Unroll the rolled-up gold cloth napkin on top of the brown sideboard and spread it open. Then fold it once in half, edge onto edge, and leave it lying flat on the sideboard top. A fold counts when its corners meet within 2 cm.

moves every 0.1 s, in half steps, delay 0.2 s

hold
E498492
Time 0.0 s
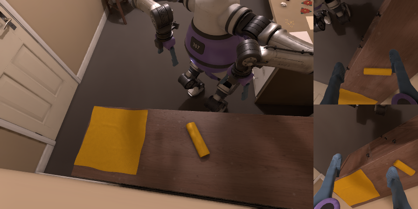C560 R486653397500600500560500420100e458616470 L556668354500600500560500420100e632636349

E494474
E490457
E490456
hold
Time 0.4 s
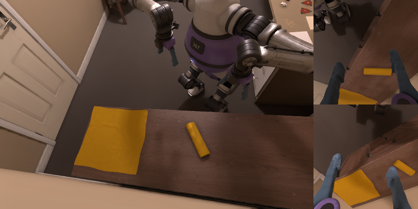C560 R486653397500600500560500420100e458616470 L556668354500600500560500420100e632636349

hold
hold
hold
hold
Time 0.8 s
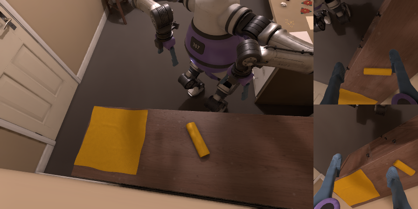C560 R486653397500600500560500420100e458616470 L556668354500600500560500420100e632636349

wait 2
R500504500 L500504500
R500514500e500514500 L500514500e500514500
R500530500e500532500 L500530500e500532500
R500542500e500542500 L500542500e500542500
R500544500e500542500 L500544500e500542500
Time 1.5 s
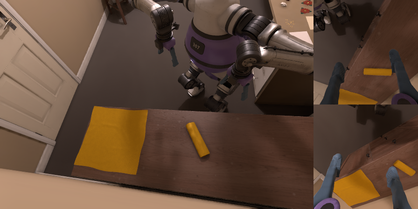C560 R487654397500600500560500420100e458617470 L556670354500600500560500420100e632637349

R500540500e500540500 L500538500e500540500
R500526500e502530500 L500526500e500530500
R500510500
hold
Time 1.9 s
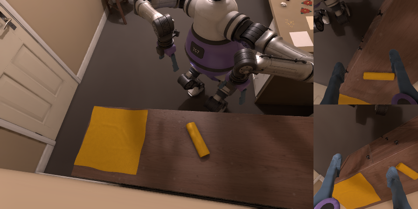C560 R487664397500600500560500420100e458627470 L556679354500600500560500420100e632646349

hold
hold
hold
hold
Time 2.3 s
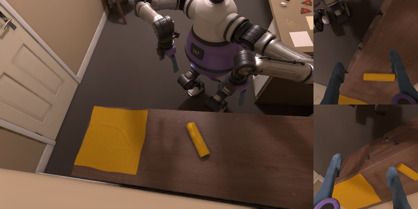C560 R487665397500600500560500420100e458628470 L556680354500600500560500420100e632648349

L500502498
L497502494
L493502491498502500500
L489502487498504498500e489498493
L486502483498504498500
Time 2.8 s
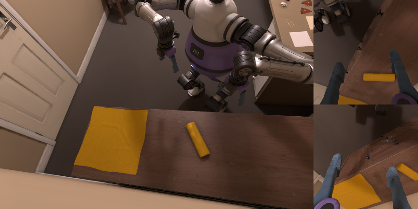C560 R487665397500600500560500420100e458628470 L555680353500600500560500420100e632647349

L484504480496504498500
L481504476496506498500e483494492
L477508474496508498500e479502488
L473510473496508500500e479504488
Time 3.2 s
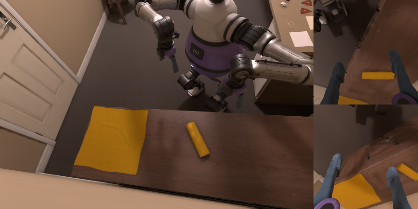C560 R487665397500600500560500420100e458628470 L552681349501600497557497418100e628646347

L471512473496508500500e472506487
L469516473496510498500e470508485
L465520474498510500500e466508486
L465524476500510500500e472512487
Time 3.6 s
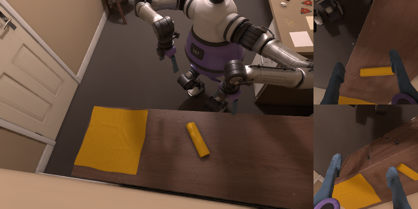C560 R487665397500600500560500420100e458628470 L547683343502600495552495415100e624647345

L465528476500512500500e470516487
L465530478500512502500e468524487
L466532482500510502500e473526489
L470534483502508502500e471530489
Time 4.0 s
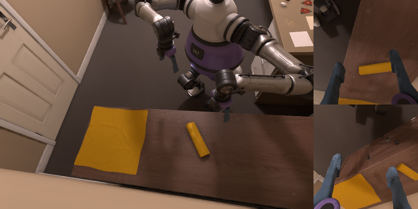C560 R486665397500600500560500420100e458628470 L538689337502600495544494410100e615651341

L472534485502508502500e475534491
L477536488504508502500e481526494
L479534490504506502500e481528494
L483530492502504502500e485524496
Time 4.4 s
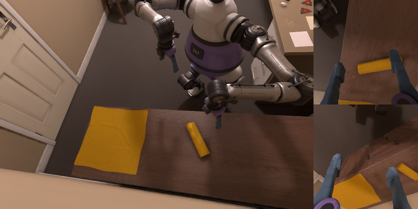C560 R487665397500600500560500420100e458628470 L531697333501600497537497407100e609657339

Re500500500 L487528493502504502500e490522497
L491520495502504502500e490518499
L494516497e492512499
L496510498e498510500
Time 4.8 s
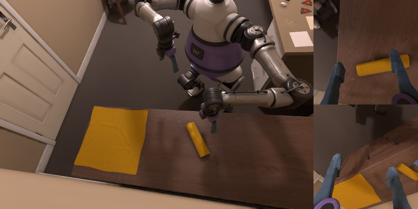C560 R487665397500600500560500420100e458628470 L528703332500600499534499406100e607661339

L500504500500500500500
L500500500
hold
hold
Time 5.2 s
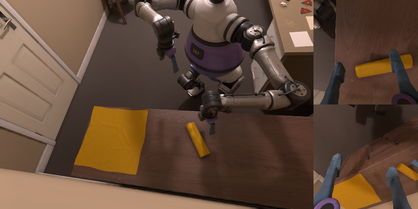C560 R487665397500600500560500420100e458628470 L527705331500600500533500406100e606664339

L500522500500500500475
L500544500500500500460
L500552500500500500460
L500548500500500500464
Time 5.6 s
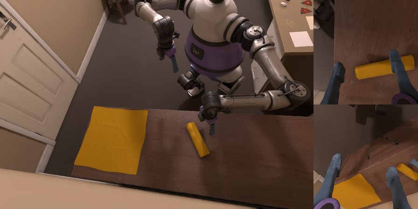C560 R487665397500600500560500420100e458628470 L527710331500600500533500406086e606665339

L502534500
L502522500
L500516500
L500514500
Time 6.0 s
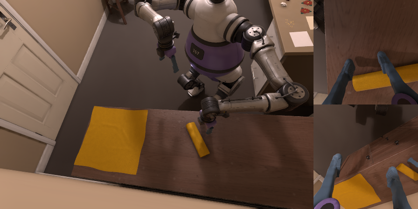C560 R486665397500600500560500420100e458628470 L527718331500600500533500406050e607667339

L500508500
hold
hold
R502506496497512492495 L496480498500502500495
R505512493494526485491 L492460499
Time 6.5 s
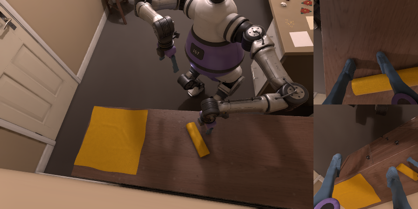C560 R487665397500600500560500420100e458628470 L527720331500600500533500406050e607668339

R503516494494530481500 L479456496
R503516494494530481495 L467466492
R505514491494528481500 L452480487
R505514491494528481495 L446492488e441492494
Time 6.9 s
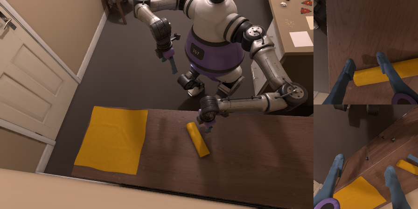C560 R487667396509600496547492412091e455631471 L525713331500600500533500405050e604666338

R505514493494530481500 L451500489500500500500
R505514493494530481496 L461506490
R505514491494528481500 L475514493
R503514492494528481495 L490518497
